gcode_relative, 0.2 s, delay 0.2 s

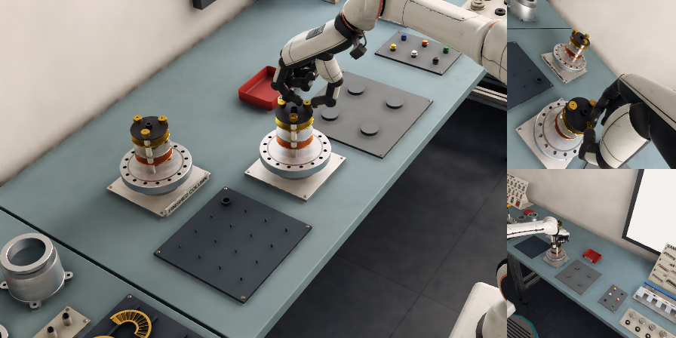R 594 -153 149, 0 0 -100, 98 22 0, 5, tips 25 47 155, 26 84 157, 9 62 105, -14 57 94, -30 55 85. Base. Camera 3 968 1079, 41 -63 -66, -86 -51 -5

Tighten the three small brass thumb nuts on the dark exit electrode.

G91 G1 X-0.4 Y0.7 Z-1.4 A0.0 B0.0 C-6.0 S0.0
M100 (thumb) 0.9 13.7 -5.0
M100 (index) 1.5 -6.8 -5.4
M100 (middle) 0.1 -0.1 -4.3
M100 (ring) 0.1 1.1 -2.8
M100 (little) -0.4 1.0 -3.2
